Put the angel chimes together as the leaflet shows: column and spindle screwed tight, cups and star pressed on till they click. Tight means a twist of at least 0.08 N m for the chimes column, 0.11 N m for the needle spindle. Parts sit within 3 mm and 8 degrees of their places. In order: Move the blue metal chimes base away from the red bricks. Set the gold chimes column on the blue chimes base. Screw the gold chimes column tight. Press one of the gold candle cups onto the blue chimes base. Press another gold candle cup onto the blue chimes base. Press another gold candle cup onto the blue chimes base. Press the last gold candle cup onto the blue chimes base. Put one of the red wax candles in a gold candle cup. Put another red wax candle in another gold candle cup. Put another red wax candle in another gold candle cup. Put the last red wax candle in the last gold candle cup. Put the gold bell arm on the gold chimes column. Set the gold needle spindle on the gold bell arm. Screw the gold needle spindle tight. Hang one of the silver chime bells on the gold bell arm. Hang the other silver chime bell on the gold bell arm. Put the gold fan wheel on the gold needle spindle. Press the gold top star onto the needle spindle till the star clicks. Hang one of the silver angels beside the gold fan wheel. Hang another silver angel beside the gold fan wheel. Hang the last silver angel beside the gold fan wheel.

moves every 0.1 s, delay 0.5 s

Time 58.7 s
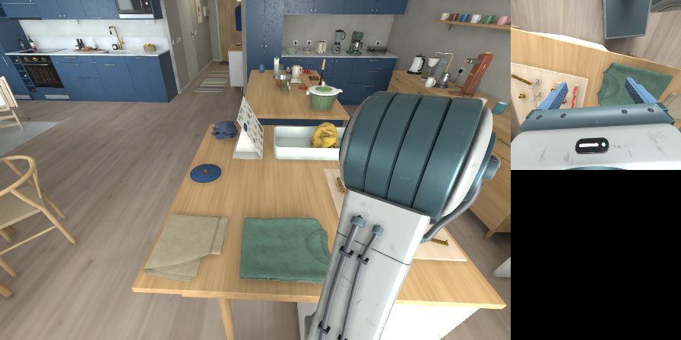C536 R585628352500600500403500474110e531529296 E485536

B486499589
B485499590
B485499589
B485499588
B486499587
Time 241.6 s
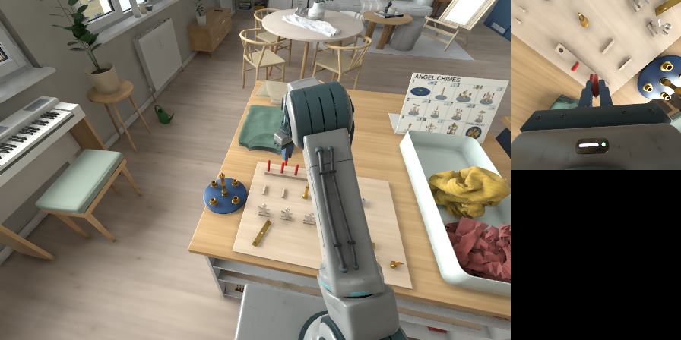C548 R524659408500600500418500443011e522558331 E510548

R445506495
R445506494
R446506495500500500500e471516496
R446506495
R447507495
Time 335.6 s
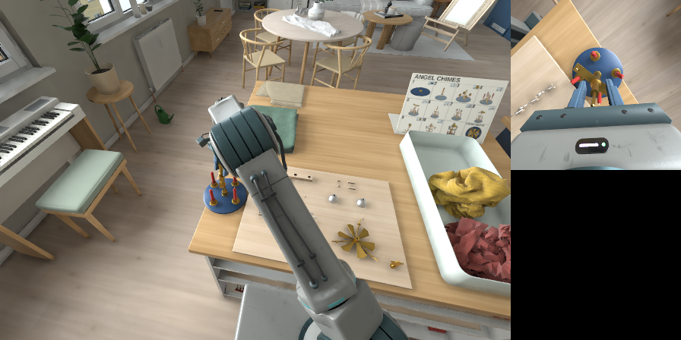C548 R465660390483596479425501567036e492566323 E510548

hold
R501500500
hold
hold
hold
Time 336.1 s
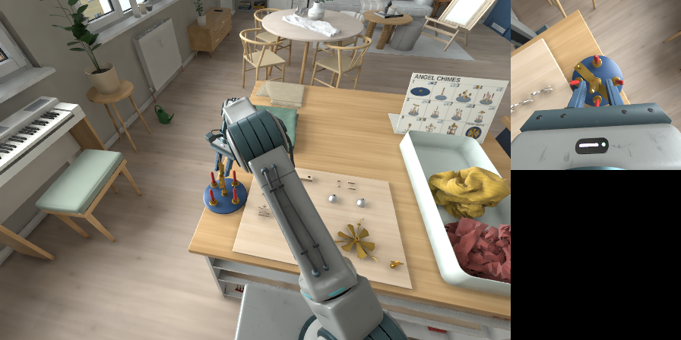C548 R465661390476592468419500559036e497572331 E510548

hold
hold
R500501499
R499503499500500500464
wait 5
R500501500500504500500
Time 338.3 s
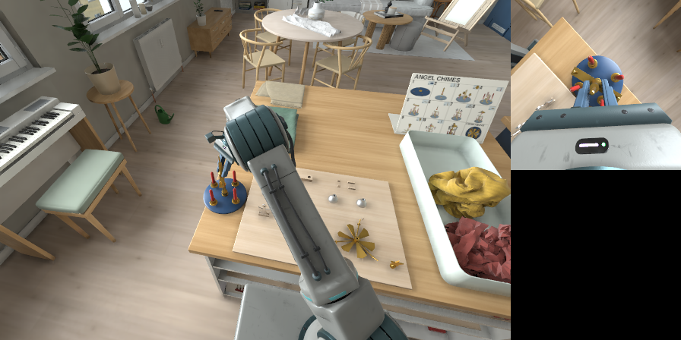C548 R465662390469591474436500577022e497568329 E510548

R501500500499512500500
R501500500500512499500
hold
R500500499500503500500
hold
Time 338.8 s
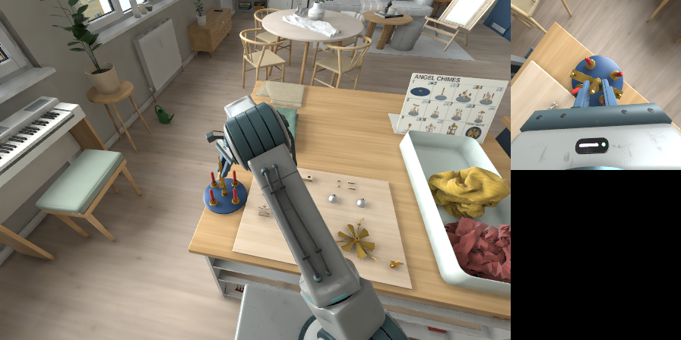C548 R465662390465591478447500585022e497566327 E510548

hold
hold
hold
hold
R501500500500501500500
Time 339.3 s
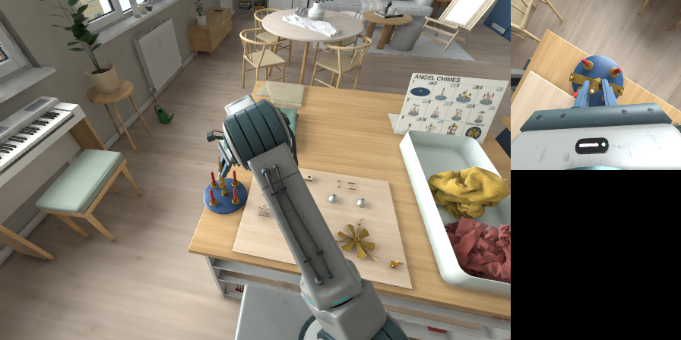C548 R465662390463591483459500591022e497564325 E510548

R501500500500502500500
R500500500500503500500
R500500500500504500500
R500500499500504500500
R500500499500504500500
R500500499500504500500
R500500500500503500500
R500500500500503500500
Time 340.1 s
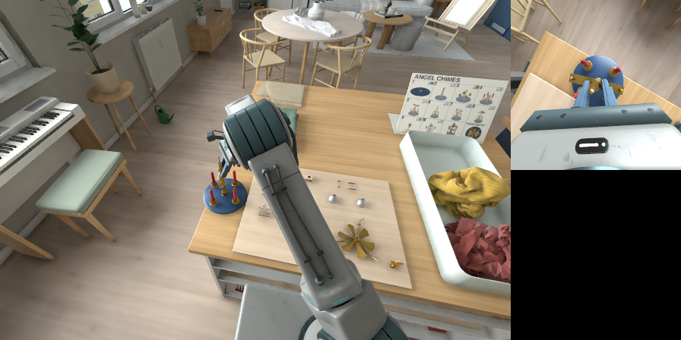C548 R465662390462591484462500592022e497563325 E510548

R500500500500504500500
R500500499500504500500
R500500499500503500500
R500500500500502500500
hold
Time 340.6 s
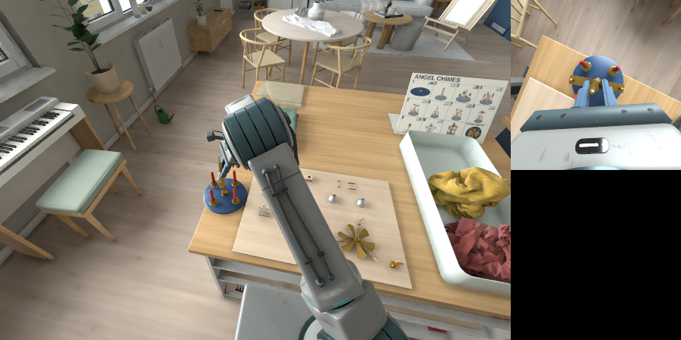C548 R465662390461591487468500595021e497562324 E510548

hold
R500500499500500500515
R500500499500500500506
hold
hold
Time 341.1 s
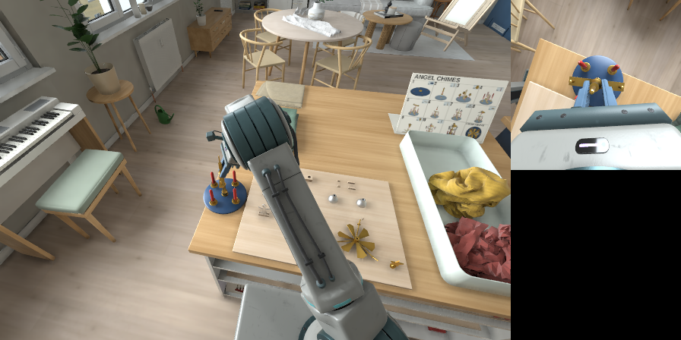C548 R465662390461591489473500596021e497561323 E510548

hold
hold
hold
hold
R501500501500500500473
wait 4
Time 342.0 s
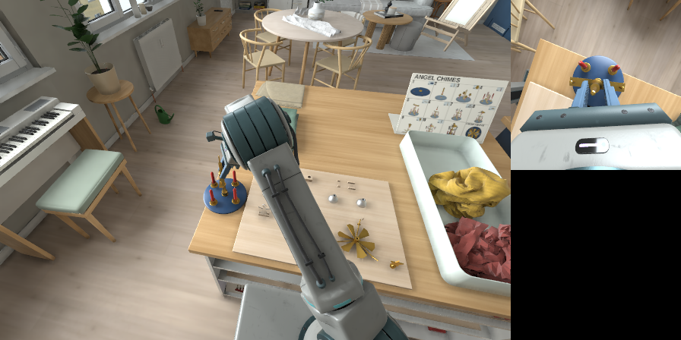C548 R465662390461591489473500596027e497561323 E510548

hold
R501500500500501499500
R501500500500503499500
R501500499500504500500
R500500499500504500500
R500500499500503500500
R500500500500503500500
R500500500499504500500
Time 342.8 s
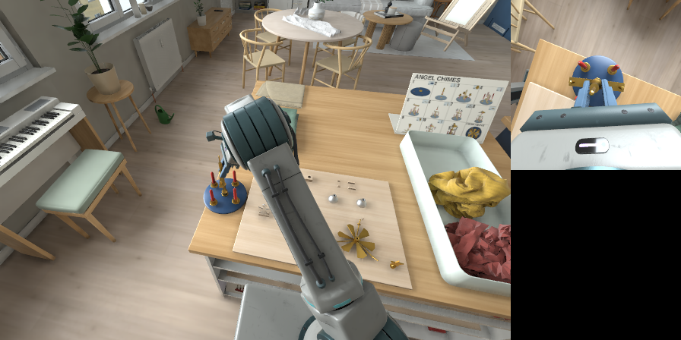C548 R465662390461591490474500597021e497561323 E510548

R500500500499504500500
R500500500500499500500
hold
hold
hold
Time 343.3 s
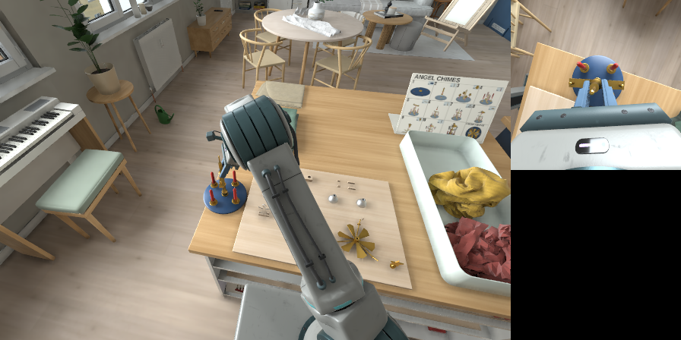C548 R465662390460591492480500598021e497560322 E510548

hold
R500500500500500500515
hold
hold
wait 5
R501498500
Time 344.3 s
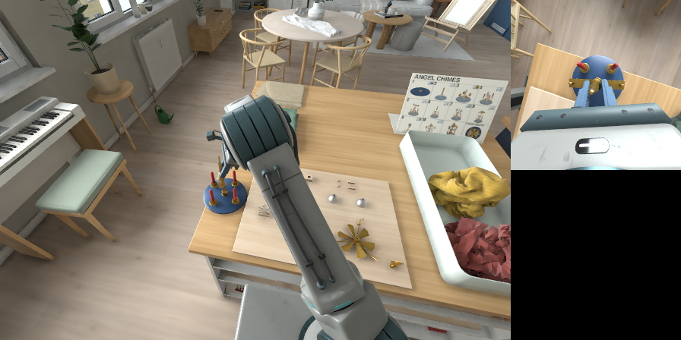C548 R465662390460591492480500598021e497560322 E510548

R501493500
R500485500
R500472500
R500462500
R500456500
R501457499500500500492
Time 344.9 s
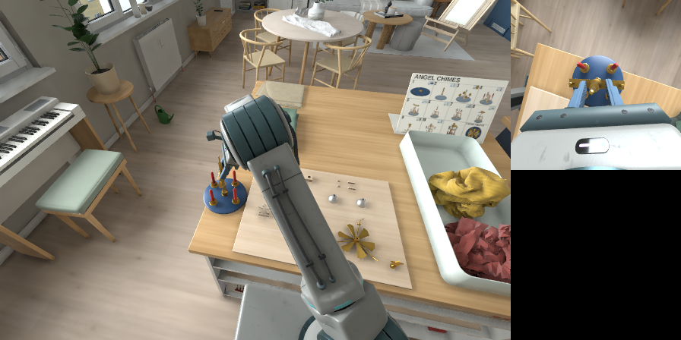C548 R465662390460591492480500598036e497560322 E510548

R507463499
R515472499500499499500
R529489498501499497500
R541505497501498496500e508494497
R549515496501498496500
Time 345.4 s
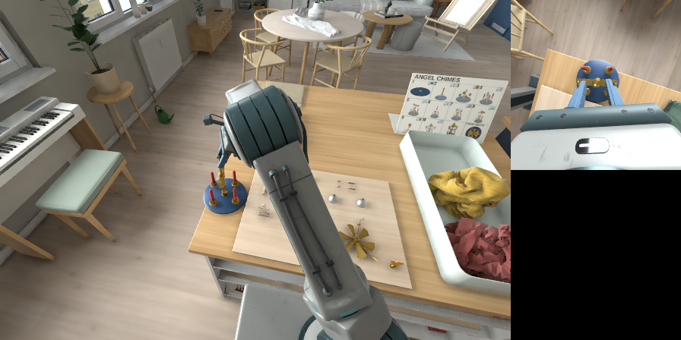C548 R465644390460591492480500598032e499553317 E510548

R552519496500498496500
R553520495501499495500
R554520496501499495500
R554520495501498495500
R554521496501498495500
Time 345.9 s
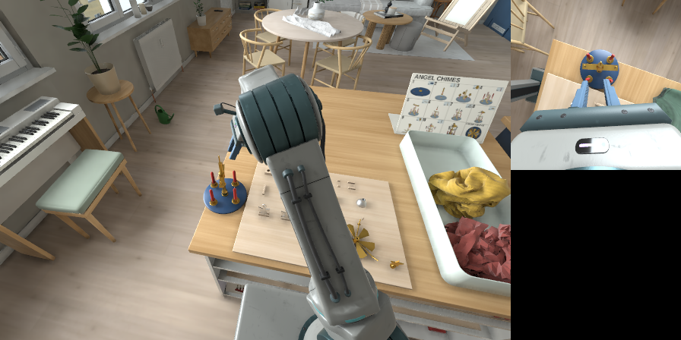C548 R478637389464593493479499598028e504547313 E510548

R553521496501499495500
R553520496501499495500e511505511
R554520496501498495500e512506512
R554520496501498495500e514507513
R554521495501498496500e516508513
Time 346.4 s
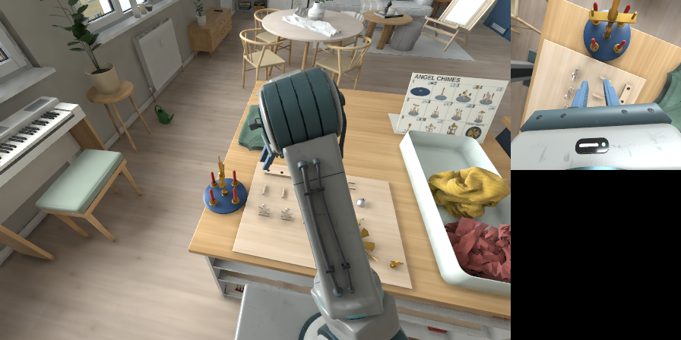C548 R506648387472596493476500597028e511546316 E510548

R553520496502499496500
R553520496502499495500
R553520496501498495500
R554520496501498495500
R554520496502499495500
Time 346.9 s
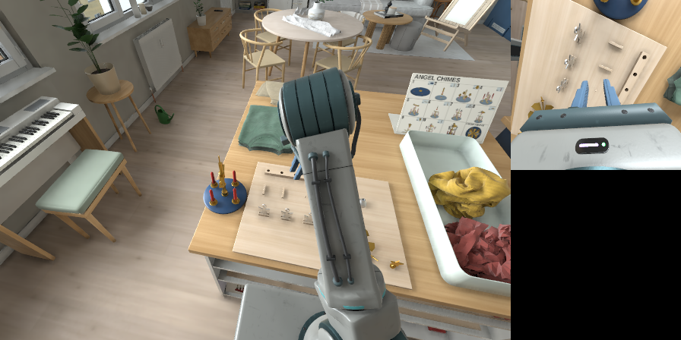C548 R534659385480598494473500596028e518549322 E510548

R554520496502499495500
R553520496501499495500
R553520496501498495500
R553520496502498496500e525517513
R551519496502498496500e525517511
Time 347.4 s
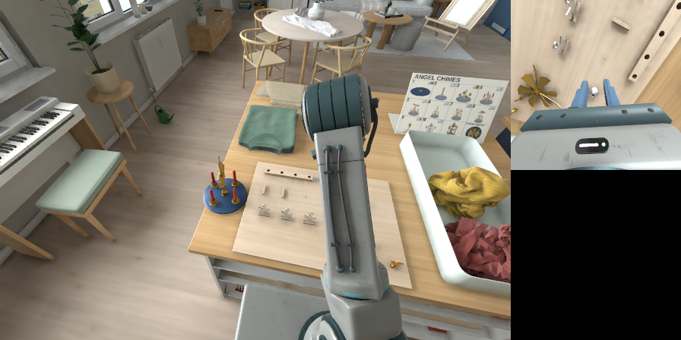C548 R562669383488599496470500595028e529554329 E510548

R546517497502499496500
R535513498501499496500
R523508498
R510504499
hold
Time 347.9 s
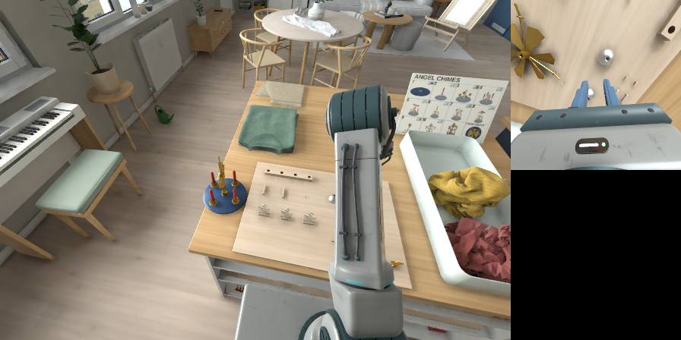C548 R590680381496600499467500595028e542562336 E510548

hold
hold
hold
hold
hold
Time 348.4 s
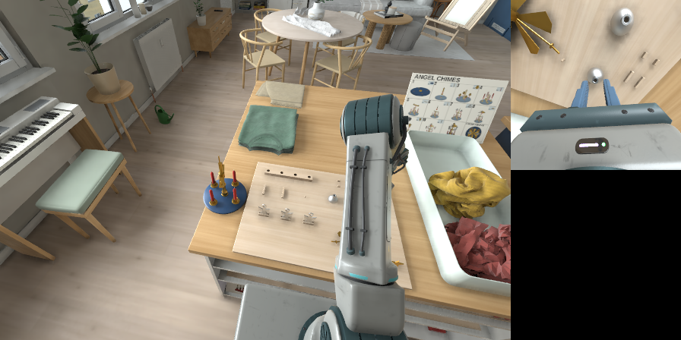C548 R603685380500600500466500594028e551568339 E510548

hold
R500501500
R500504499
R499508499
R499511499
R500510499
R500506500
R500502500
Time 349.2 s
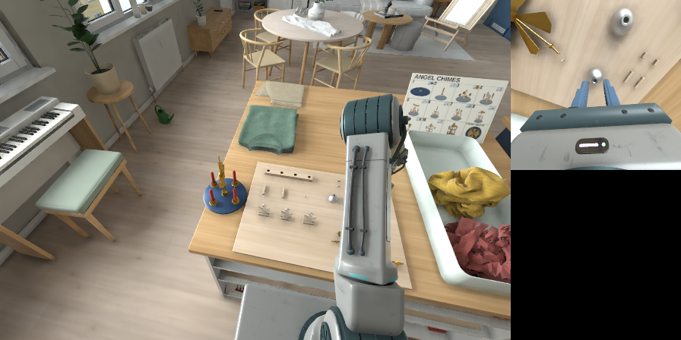C548 R603685380500600500466500594028e551568339 E510548

hold
R500500500501500500472
hold
R500500500500500500500
hold
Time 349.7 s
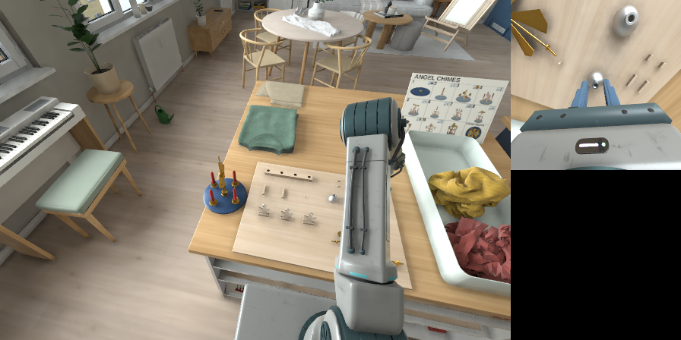C548 R603689380500600500466500594028e552570340 E510548

hold
hold
R499494500
R495488500500499500500
R485480500500496500500
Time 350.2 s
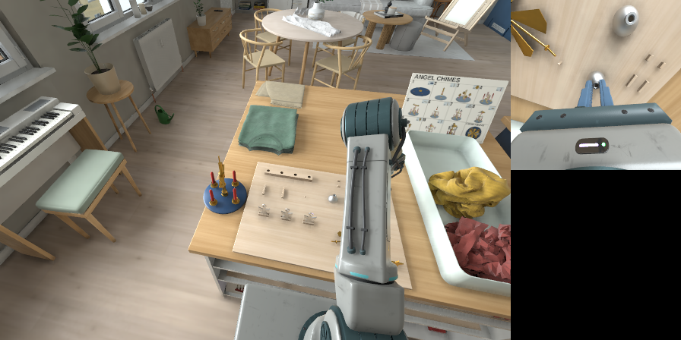C548 R603689380500600500466500594013e552570340 E510548

R474476500500493500500
R462475501500489500500
R453477501500487500500
R449478502499486500500
R448478502499486500500e467481483
R449478502500486500500e468482482
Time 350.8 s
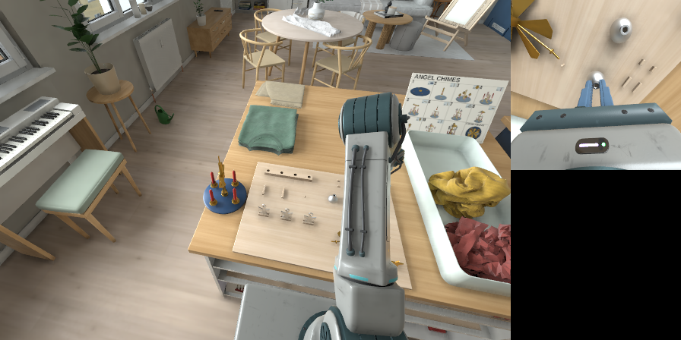C548 R598684380500600501463499593013e550567339 E510548

R449478501500486500500
R449478501500486500500
R449479501499486500500
R449479501499486500500
R449478502500486500500
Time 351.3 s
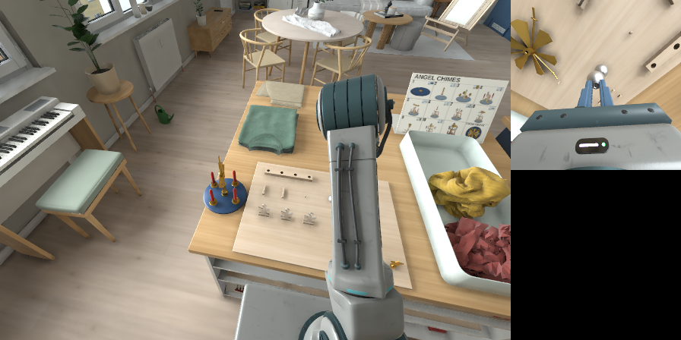C548 R574671381500600500442500582013e535554330 E510548

R449478502500486501500
R449478501500486501500
R449478502500486500500
R448478502500486500500e482494484
R448479502500486500500e482496486
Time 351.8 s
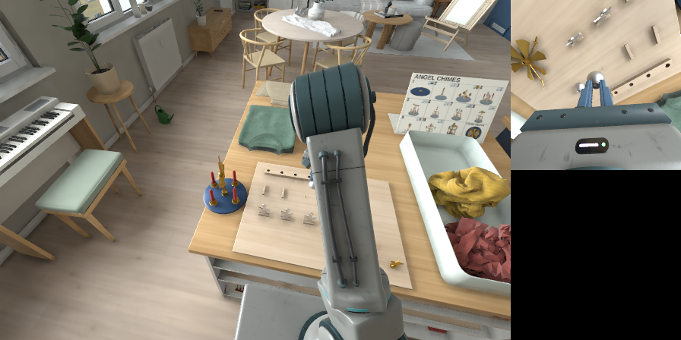C548 R547660381501600500423500564013e522546320 E510548

R449479502500486500500
R450478502500486500500
R450478501500486500500
R449478501500486501500
R448479502500486501500
